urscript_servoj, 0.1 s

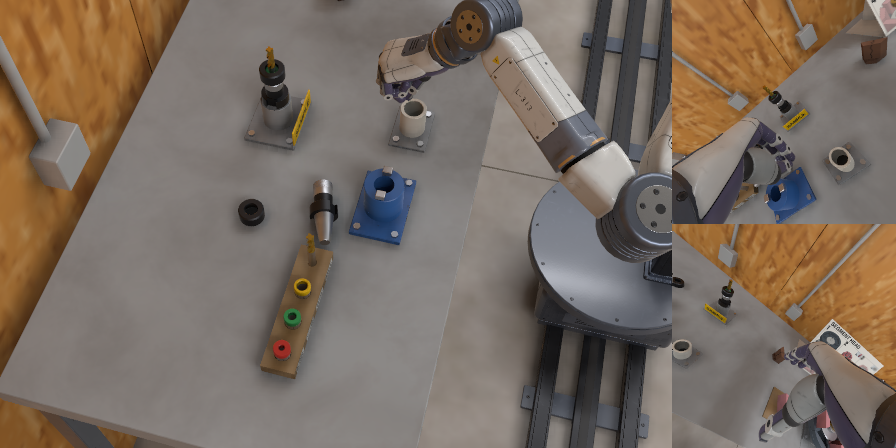R joints 116 16 -89 113 -100 93 -83, 449 37 298, 0 0 -100, 100 0 0, 96, tips 15 -12 123, 21 106 124, 4 106 125, -13 107 122, -28 104 102. L joints 44 72 -33 121 63 -77 37, 506 332 175, 0 0 -100, -100 7 0, 0, tips 15 -44 124, 23 -52 125, 6 -52 125, -10 -40 65, -21 -39 59. Torso joints 731. Camera 367 1176 1184, 15 -50 -85, -97 -26 -2
servoj([2.0230, 0.2748, -1.5483, 1.9798, -1.7530, 1.6165, -1.4429]) # right
rq_move(0) # right
set_thumb([0.015, -0.012, 0.123]) # right
set_index([0.021, 0.106, 0.124]) # right
set_middle([0.004, 0.106, 0.125]) # right
set_ring([-0.013, 0.107, 0.122]) # right
set_little([-0.028, 0.104, 0.102]) # right
servoj([0.7644, 1.2537, -0.5774, 2.1191, 1.0948, -1.3506, 0.6493]) # left
rq_move(255) # left
set_thumb([0.015, -0.044, 0.124]) # left
set_index([0.023, -0.052, 0.125]) # left
set_middle([0.006, -0.052, 0.125]) # left
set_ring([-0.010, -0.040, 0.065]) # left
set_little([-0.021, -0.039, 0.059]) # left
set_torso([0.731])

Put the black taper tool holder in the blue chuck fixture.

servoj([0.7706, 1.2490, -0.5809, 2.1134, 1.0874, -1.3606, 0.6458]) # left
set_thumb([0.018, -0.071, 0.111]) # left
set_index([0.020, -0.038, 0.120]) # left
set_middle([0.005, -0.038, 0.118]) # left
set_ring([-0.010, -0.040, 0.062]) # left
set_little([-0.021, -0.039, 0.056]) # left
